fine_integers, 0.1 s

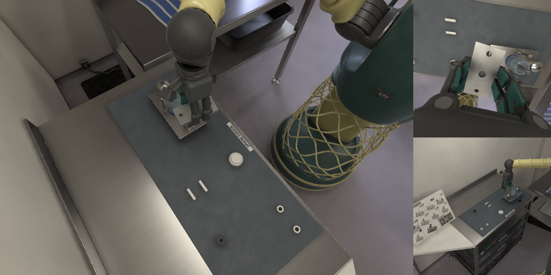R 750 -399 218, 0 1 -100, -40 -91 -1, 53. Camera 995 -165 755, -34 -26 -90, -64 76 2
75009,-39945,21827,-30654,6471,-46,5347

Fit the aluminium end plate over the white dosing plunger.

73864,-43959,22672,-30928,5688,-28,4363
